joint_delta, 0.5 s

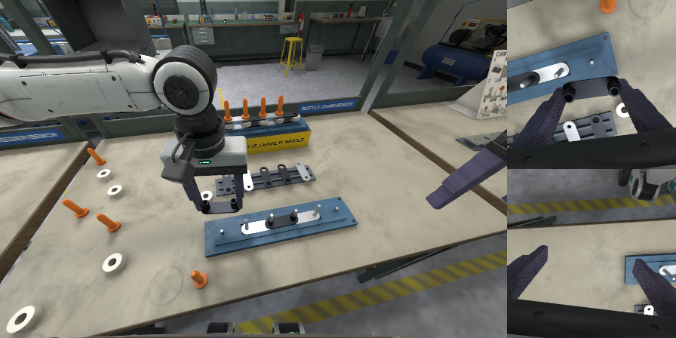R joints 107 84 -76 120 -72 115 -140, 315 -390 198, 0 0 -100, 0 100 0, 128. L joints 102 29 -89 116 103 -92 91, 359 77 118, 0 0 -100, -7 100 0, 79. Torso joints 328. Base. Camera 150 0 448, 69 0 -72, 0 -100 0

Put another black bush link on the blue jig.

R500500500500500499500500 L488454485523482530637487 B500500500
